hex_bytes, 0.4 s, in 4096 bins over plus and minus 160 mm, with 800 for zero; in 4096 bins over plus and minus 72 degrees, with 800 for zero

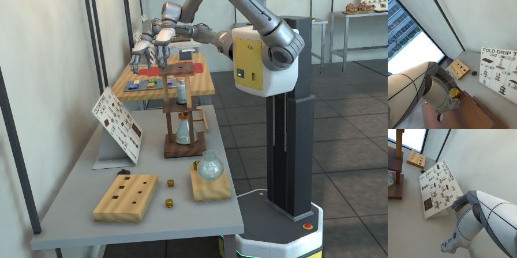R -303 411 2056, 0 100 0, -65 0 -76, 89, tips 10 -1 133, 26 104 135, 7 104 135, -11 44 71. L -157 318 1687, 0 100 0, 30 0 95, 28, tips 15 -28 134, 25 -73 135, 7 -73 135, -11 -43 71. Base. Camera 727, -3 35 94, 100 7 0

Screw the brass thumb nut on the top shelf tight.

7FC7FF80280080080024A8008008008008008008008008008008008008077FB7FD7FF800762CFE8097CC7FF80083280080084D801800800800800800800
